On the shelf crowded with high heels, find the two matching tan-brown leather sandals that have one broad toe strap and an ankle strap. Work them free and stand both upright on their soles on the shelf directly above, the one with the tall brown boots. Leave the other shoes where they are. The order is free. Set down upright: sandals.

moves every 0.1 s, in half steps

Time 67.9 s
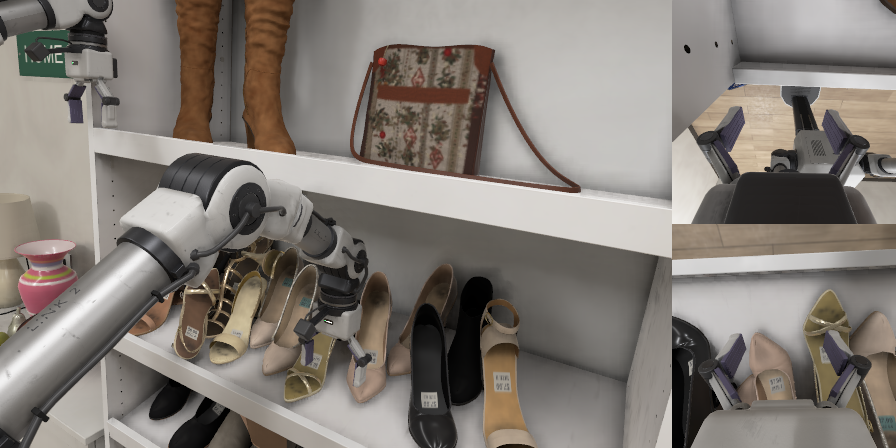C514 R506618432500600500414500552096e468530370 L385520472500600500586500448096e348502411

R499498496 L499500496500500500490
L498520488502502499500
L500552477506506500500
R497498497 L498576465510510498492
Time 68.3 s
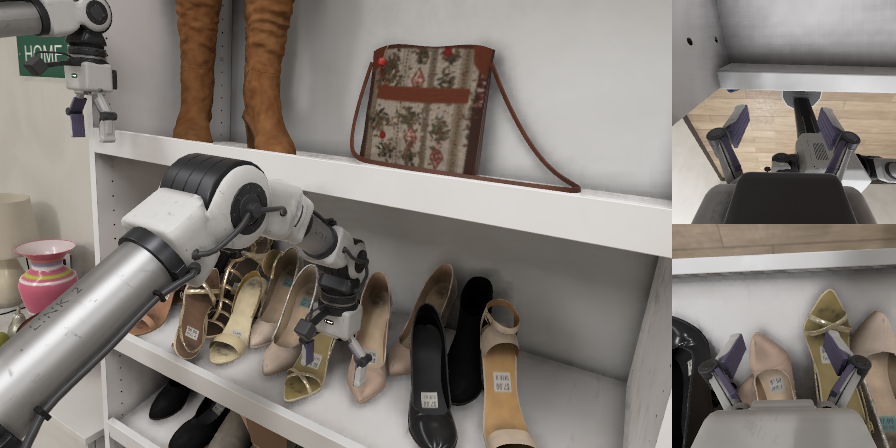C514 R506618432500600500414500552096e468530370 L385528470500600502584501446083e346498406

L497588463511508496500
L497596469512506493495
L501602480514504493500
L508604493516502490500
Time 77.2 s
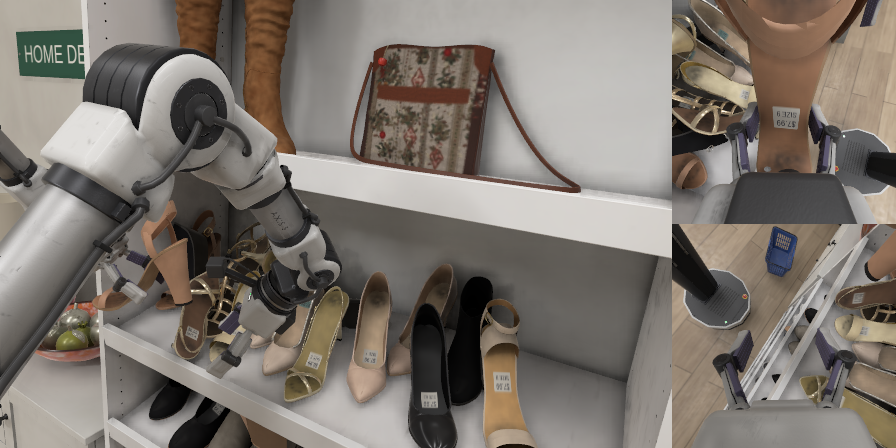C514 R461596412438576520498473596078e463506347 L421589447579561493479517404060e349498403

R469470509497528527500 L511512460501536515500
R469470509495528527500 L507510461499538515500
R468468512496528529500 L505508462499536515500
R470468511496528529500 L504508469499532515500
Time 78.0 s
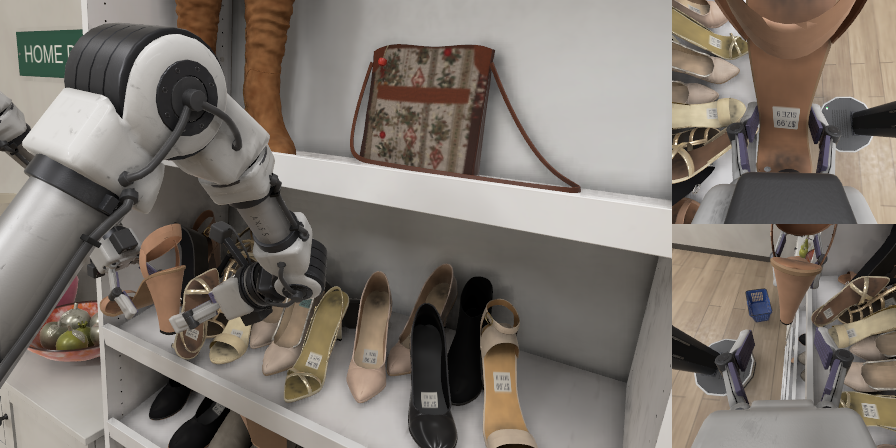C514 R450584417425551543544489589077e461503343 L423592438562572470447511416060e359502401

R476466511495528527500
R478468510494526525500
R487480505497516516500
hold
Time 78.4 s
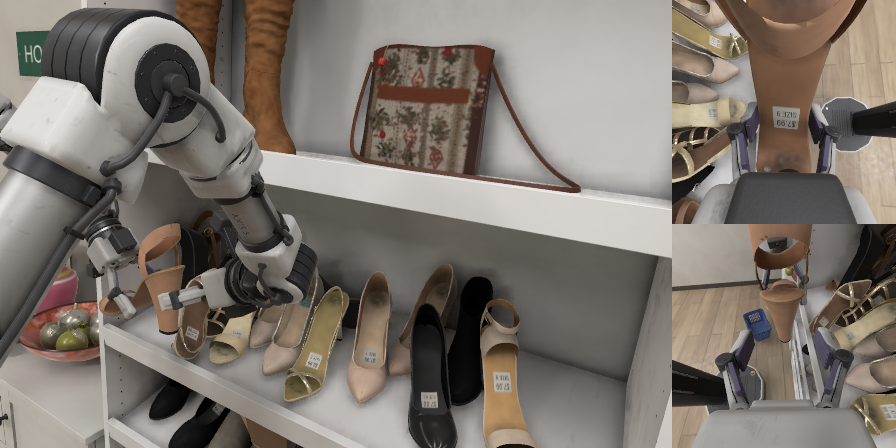C514 R447579419426541553558499582077e459501341 L423592438562572470447511416060e359502401

R499498498501500502500
hold
hold
hold
R495498498
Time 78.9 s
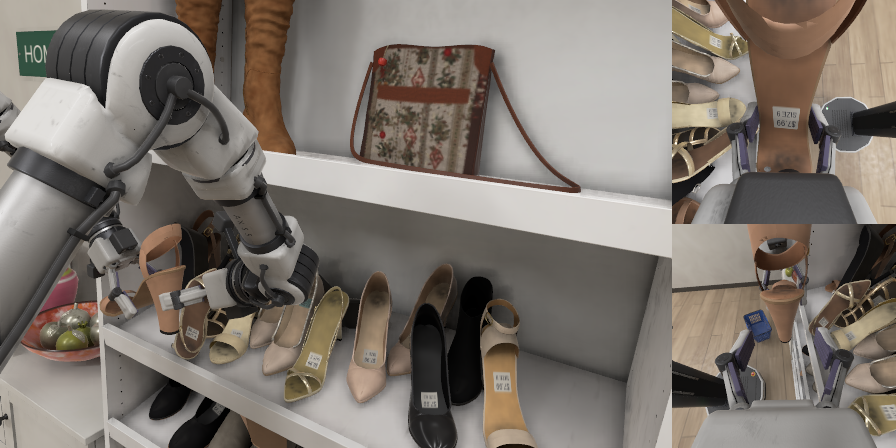C514 R447579419425541553557499582077e459501341 L423592438562572470447511416060e359502401

R492496496 L497498499
R493496494
L497500499499500498500
hold
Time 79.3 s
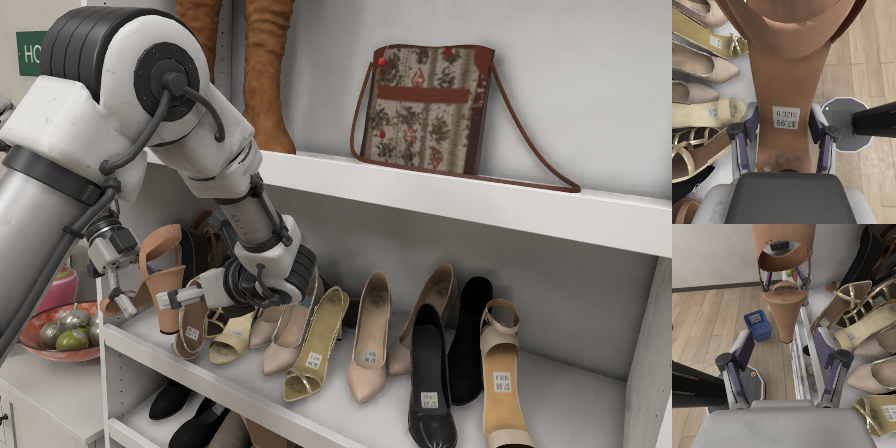C514 R446578419425541553557499582077e459501341 L423592438562572470447511416060e359502401

R497498499
hold
R492502503
R478508515
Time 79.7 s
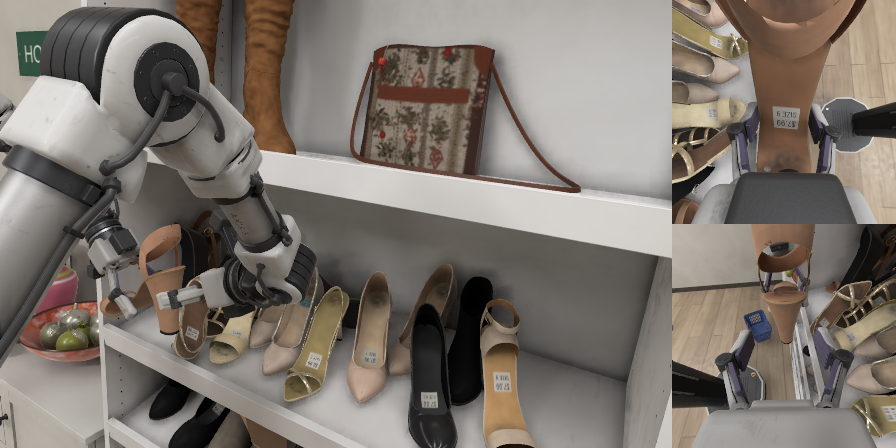C514 R446579419425541553557499582077e458501341 L423593438563572470447511416060e359502402

R463516526
R456520531
R458522530
R460520530
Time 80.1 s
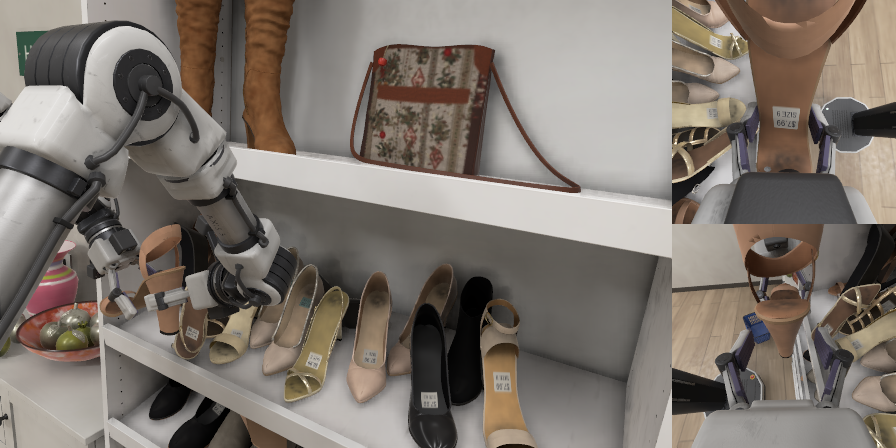C514 R438583425425541552557499582077e449503351 L423593438563572470447511416060e359502401

R467518525501500502500
R481510511
hold
R499498496
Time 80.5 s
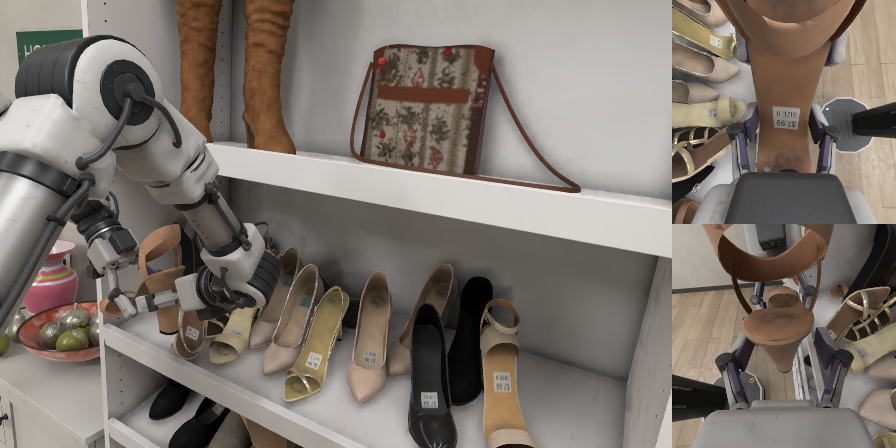C514 R434585429425541552557500582077e444505356 L423593438563572470447511416060e359502401

R499498496500502500460
R499500496500500500460
R499498498500500500460
R499498498500500500460
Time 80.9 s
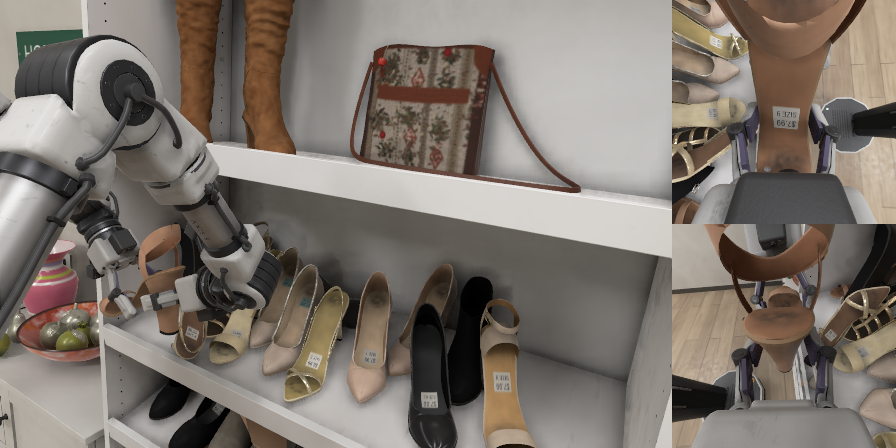C514 R434585429425541552557500582048e444505356 L423593438563572470447511416060e359502402

R499498498500500500490
R499498498500500500490
R499498498502502499490
hold
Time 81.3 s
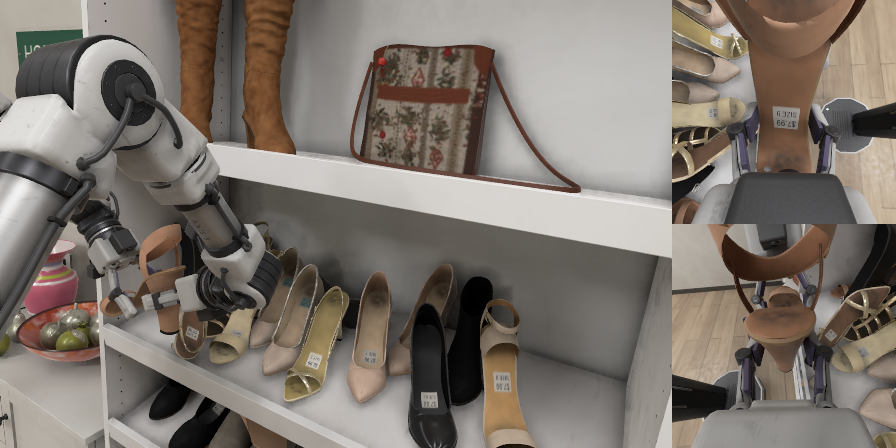C514 R434585429425540553557500582048e444505356 L423593438563572470447511416060e359502402

hold
R497498499500500500500
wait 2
L499498496500500500522
R499498498
hold
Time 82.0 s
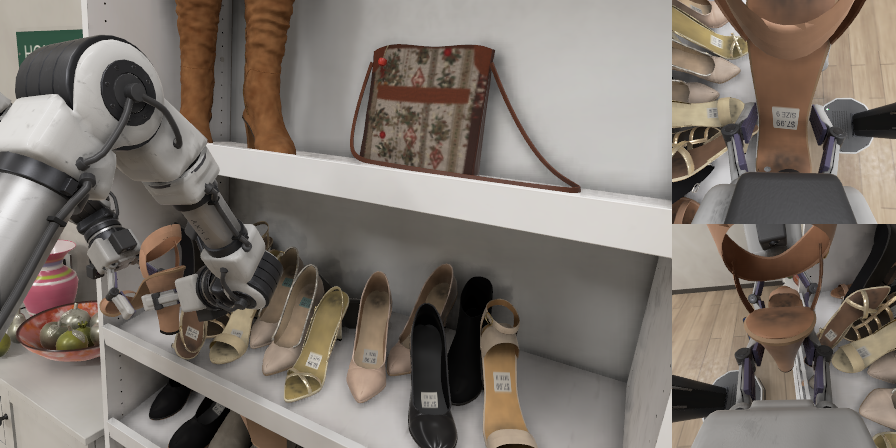C514 R434585429425541552557500582048e444505356 L423593438563572470447511416068e359502401

hold
L490490502
L468462516
L451442524
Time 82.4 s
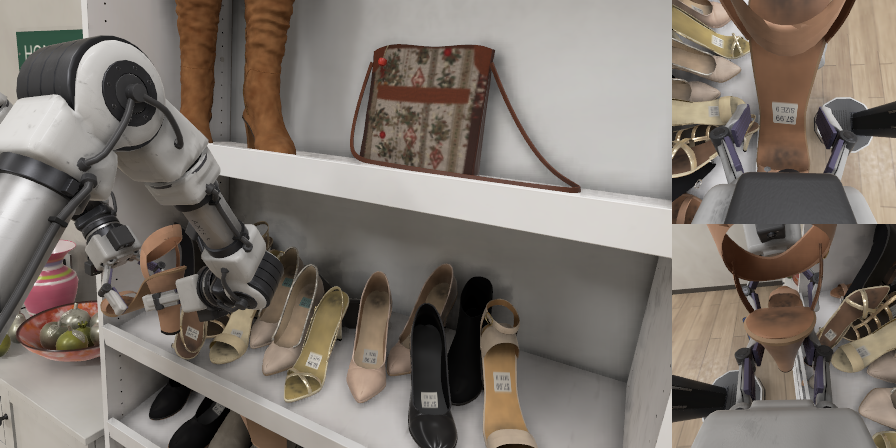C514 R434585429425540552557500582048e444505356 L421590440563572470447511416083e355500402

L463458516
L484484504
hold
hold
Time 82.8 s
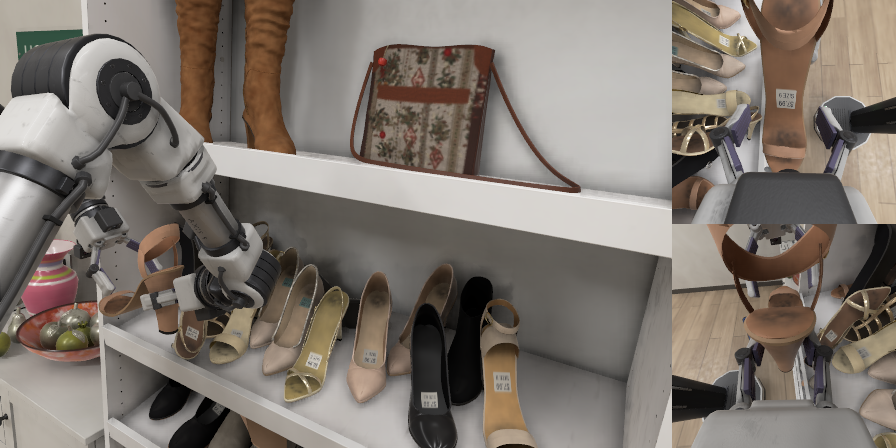C514 R433585429425541552557500582048e444505356 L415584442563571470447511416083e349498403

hold
hold
R529490474 L476476509504500499500
R561484452 L460458523508502497503
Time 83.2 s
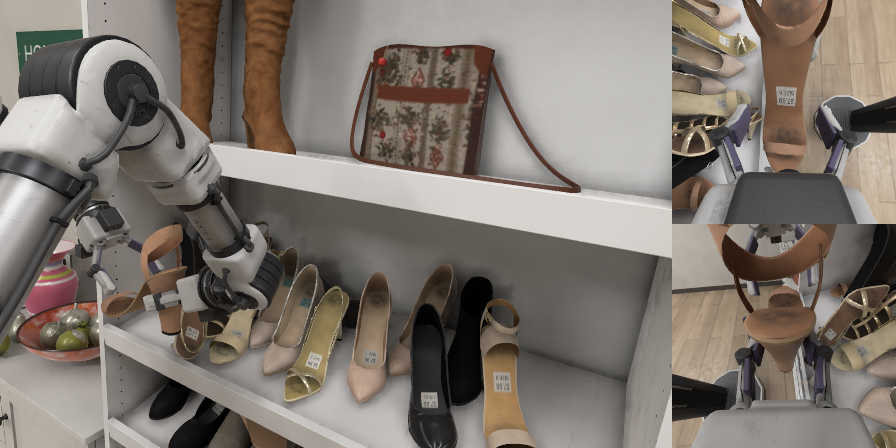C514 R436585428425541552557500582048e447505354 L414583443563572470447512416083e347498403

R578480439 L476468528519502493503
R578478439 L505496524529502492495
R577466448 L522512524534502489500
R570450459501500502500 L525516527536502489500
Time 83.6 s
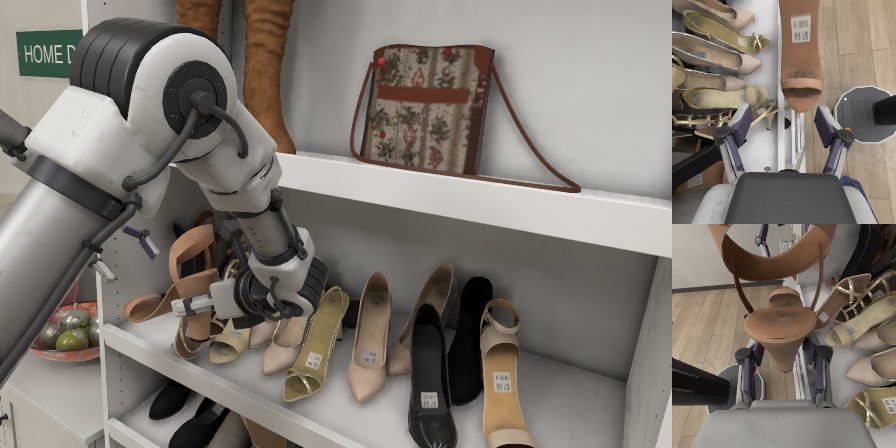C514 R452580416425540553557500582048e467503337 L413580449567572482447529421079e342496403

R555426471499502504500 L522518530536500489500
R544406480498502507500 L516518532537500491496
R538396482498502507500 L512518532540502492500
R538396482498502507500 L510518533540502492500
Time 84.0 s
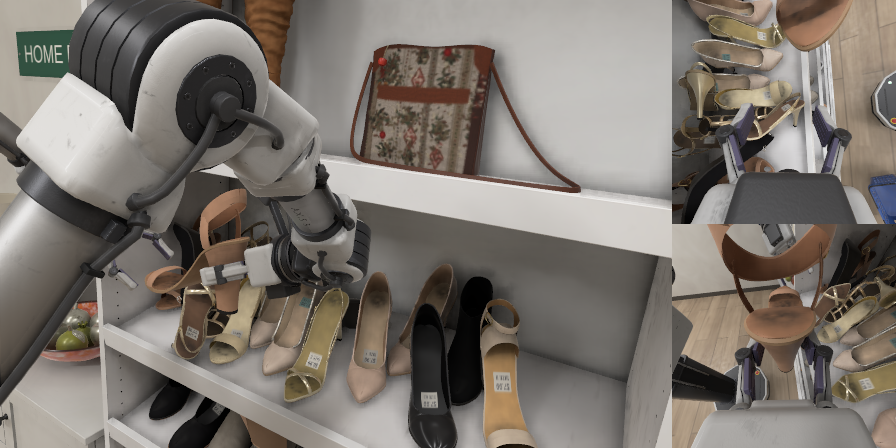C514 R463563411424538553558503581048e473501323 L418584456572569499449552432075e346497403

R539394477498504507500 L510520533540502494500
R539396473496504508500 L510520533539500496496
R534396471496506508500 L507522531538500499500
R529394470495506508500 L506522534539500503500
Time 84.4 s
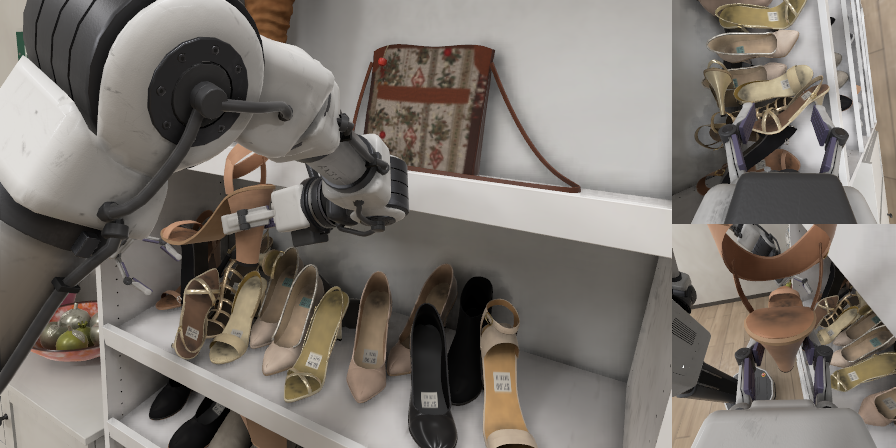C514 R472542406424536554561508579048e474499312 L420589463574565516449570450071e350499404

R528390473492506507500 L502518535540502505500
R530388476489508506500 L500518534540502505495
R529390481490510508500 L498516535538500505500
R530392483490512508500 L497514537539498509500
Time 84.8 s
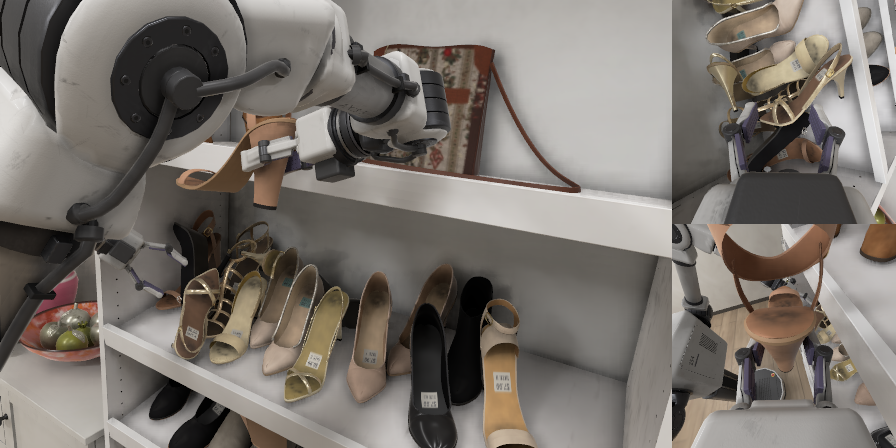C514 R479520401426536556564517575048e472498307 L421593471572561533446579472066e355502405

R533394486490516508500 L497510537538498510500
R536396493491520505500 L497506537538498512497
R545412511492528503500 L495506538537498514500
R557434532495534498500 L491506539537498514500
